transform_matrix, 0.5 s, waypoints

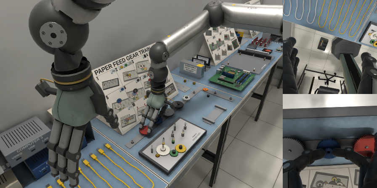R 546 -99 824, 1 4 -100, 19 98 4, 13, tips 0 -18 129, 23 89 139, 0 12 131, -23 86 141. L 474 341 1120, 0 0 -100, 0 -100 0, 126, tips 0 76 145, 23 -74 147, 0 -74 147, -23 -74 147. Base. Camera 233 533 1426, 44 -71 -55, -87 -49 -5
right matrix: -0.983 0.186 0.007 0.546 0.186 0.982 0.041 -0.099 0.001 0.042 -0.999 0.824; gripper: 0.013; thumb: 0.000 -0.018 0.129; index: 0.023 0.089 0.139; middle: 0.000 0.012 0.131; ring: -0.023 0.086 0.141
left matrix: 1.000 0.000 -0.002 0.474 0.000 -1.000 -0.002 0.341 -0.002 0.002 -1.000 1.120; gripper: 0.126; thumb: 0.000 0.076 0.145; index: 0.023 -0.074 0.147; middle: 0.000 -0.074 0.147; ring: -0.023 -0.074 0.147
base: 0.000 0.000 0.000

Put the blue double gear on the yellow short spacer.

right matrix: -0.983 0.186 0.006 0.546 0.186 0.982 0.041 -0.099 0.001 0.041 -0.999 0.841; gripper: 0.000; thumb: 0.000 -0.014 0.127; index: 0.023 0.084 0.142; middle: 0.000 0.006 0.128; ring: -0.023 0.083 0.143
left matrix: 1.000 0.000 -0.002 0.474 0.000 -1.000 -0.001 0.341 -0.002 0.001 -1.000 1.121
